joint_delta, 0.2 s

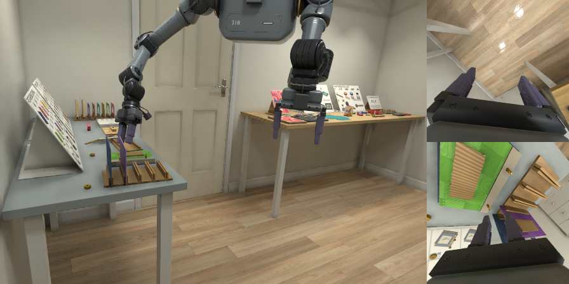R joints -6 57 -27 96 -25 -24 86, 435 -385 96, 50 13 -85, 13 97 23, 32. L joints 26 -4 8 80 -27 -107 20, 565 234 227, 0 0 -100, 0 100 0, 94. Torso joints 698. Base. Camera 1318 237 397, -92 -28 -27, -31 95 6

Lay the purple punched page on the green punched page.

R470525499501568575421500 L500500499500500500500500 B500500500
